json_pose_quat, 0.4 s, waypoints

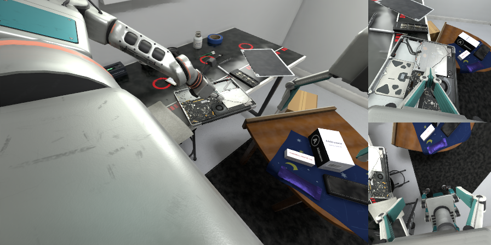R 492 47 254, 0 0 -100, 0 -100 0, 144. L 610 383 38, 69 -19 -70, -27 -96 0, 0. Camera 160 60 511, 38 50 -78, 80 -61 0
{"right": {"position": [0.492, 0.047, 0.254], "rotation": [0.000, -1.000, 0.000, 0.000], "gripper": 0.144}, "left": {"position": [0.610, 0.383, 0.038], "rotation": [0.052, 0.912, -0.123, 0.387], "gripper": 0.000}}

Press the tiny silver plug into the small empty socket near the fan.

{"right": {"position": [0.493, 0.047, 0.254]}, "left": {"position": [0.610, 0.383, 0.041], "rotation": [0.052, 0.913, -0.117, 0.386], "gripper": 0.015}}
